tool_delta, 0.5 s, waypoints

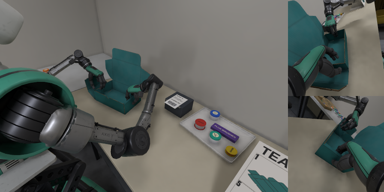R -80 529 706, -17 98 13, -84 -21 50, 6, tips 17 37 123, 23 59 124, 7 58 124, -10 44 56, -22 42 51. L -301 488 808, 1 96 -27, -98 6 20, 34, tips 15 -22 124, 24 -71 125, 6 -72 125, -10 -40 66, -22 -39 59. Base. Camera 576, -1 57 82, 100 2 0

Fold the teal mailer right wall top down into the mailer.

R501491523510503501507t500497500i500506500m501506500r500500501l500500500 L497499501500500500499t500500500i500500500m500500500r500500499l500499499 B500500500
